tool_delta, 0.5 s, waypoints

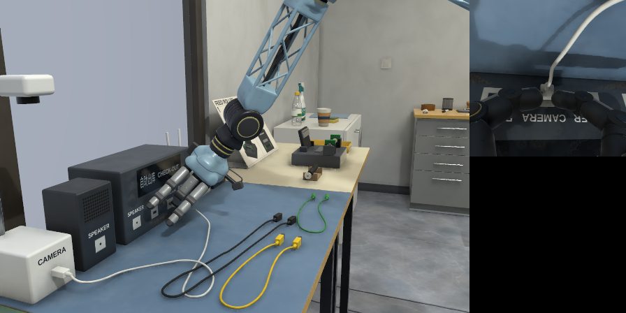R -147 335 1006, -60 79 14, -28 -4 -96, 9, tips 0 -18 158, 30 126 155, 0 15 160, -30 124 157. Camera 382, 0 21 98, 100 1 0

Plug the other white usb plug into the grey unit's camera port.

R499500500500503500491t500508496i500500500m500487493r500502498
